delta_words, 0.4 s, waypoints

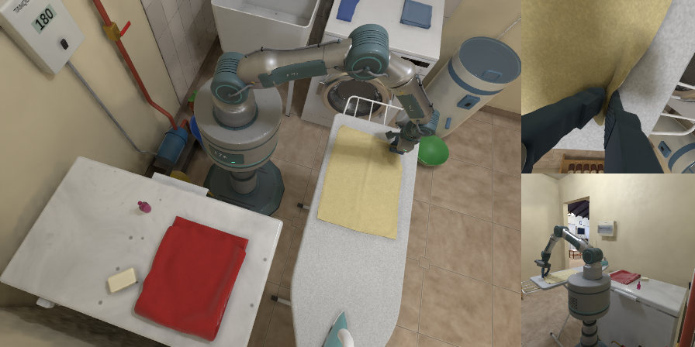R 585 1051 577, 5 98 16, 30 -17 94, 7. Camera 1092, 2 92 39, 100 -2 0

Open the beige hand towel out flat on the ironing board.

R left 2 up 48 near 8 tipnear 9 tipleft 3 close 7
